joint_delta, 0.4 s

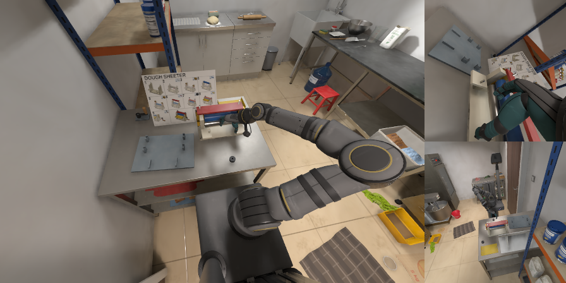R joints 95 50 90 125 -30 28 -46, 452 -24 159, 17 0 -99, 66 74 11, 68, tips 12 -1 105, 18 79 106, 3 80 106. Torso joints 582. Base. Head -11 55. Camera 10 144 703, 56 -11 -82, -19 -98 0

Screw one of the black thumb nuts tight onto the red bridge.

R517618475509464647322501i500501500m500500500 B500500500
